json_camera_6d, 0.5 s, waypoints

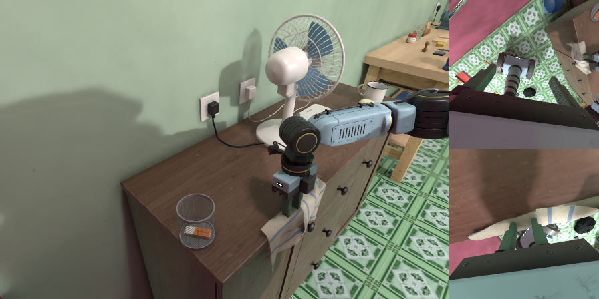R 170 148 697, 5 85 52, 74 -38 56, 30. L 203 82 125, -2 81 58, 0 -58 81, 110. Camera 1337, 2 -81 -58
{"right": {"position": [0.170, 0.148, 0.697], "rotation": [-0.674, -0.354, 0.649, 0.738, -0.379, 0.559], "gripper": 0.030}, "left": {"position": [0.203, 0.082, 0.125], "rotation": [-1.000, -0.013, -0.013, -0.003, -0.580, 0.815], "gripper": 0.110}}

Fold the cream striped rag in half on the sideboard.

{"right": {"position": [0.180, 0.145, 0.704], "rotation": [-0.672, -0.352, 0.652, 0.737, -0.404, 0.542], "gripper": 0.069}, "left": {"position": [0.203, 0.081, 0.125], "rotation": [-1.000, -0.013, -0.013, -0.003, -0.580, 0.815], "gripper": 0.110}}
